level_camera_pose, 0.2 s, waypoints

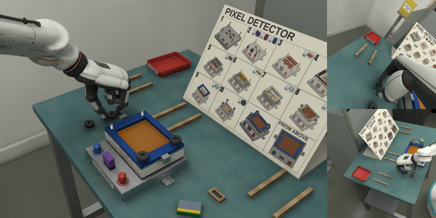R -159 588 796, 1 100 0, 86 -1 50, 9, tips 21 46 176, 22 88 178, 9 64 89, -14 61 80, -31 60 72. Base. Camera 611, -1 59 81, 100 2 0
R460647449501600500586499550009t500500500i500500500m500500500r500500500l500500500 B500500500

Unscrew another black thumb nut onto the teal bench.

R460647449500600500586500551000t500504499i500495498r499500500l501500500
